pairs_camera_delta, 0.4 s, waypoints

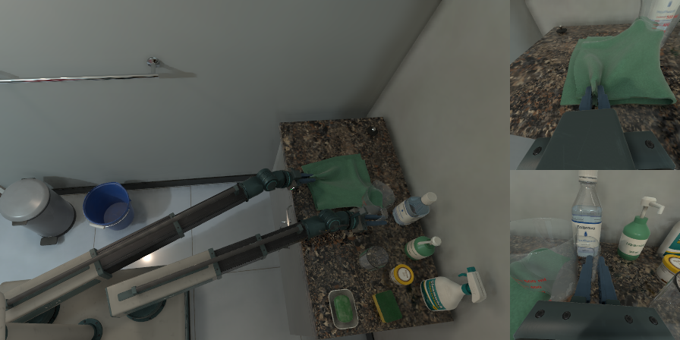R 482 191 1219, 93 6 38, 11 90 -42, 9. L 231 34 1327, 79 -1 62, 32 86 -39, 9. Camera 2075, 7 -44 -90

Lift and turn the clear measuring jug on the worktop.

R: position x=+0 y=+0 z=+0 rotation rx=-0.8 ry=-0.1 rz=-0.1 grip=-5 | L: position x=-10 y=-8 z=+3 rotation rx=-0.4 ry=-0.9 rz=-0.1 grip=-5
